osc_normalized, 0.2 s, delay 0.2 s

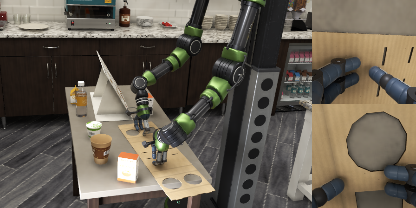R 432 -18 3, 0 0 -100, 13 -99 0, 46, tips 0 -32 129, 12 31 130, -12 31 130. L 439 253 22, 4 -34 -94, 12 -93 34, 11, tips 0 15 145, 12 -13 146, -12 -13 146. Base. Camera 845 1497 811, -28 -88 -38, -96 27 6

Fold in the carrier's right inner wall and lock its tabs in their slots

[-0.006, 0.003, 0.002, 0.000, 0.000, 0.000, 0.22, 0.000, -0.007, 0.003, 0.000, 0.001, 0.006, 0.000, 0.003, 0.007, -0.003, 0.007, -0.014, 0.000, 0.000, 0.000, 0.77, 0.000, 0.000, 0.000, 0.000, -0.010, 0.000, 0.000, 0.000, 0.000, 0.000, 0.000, 0.000]
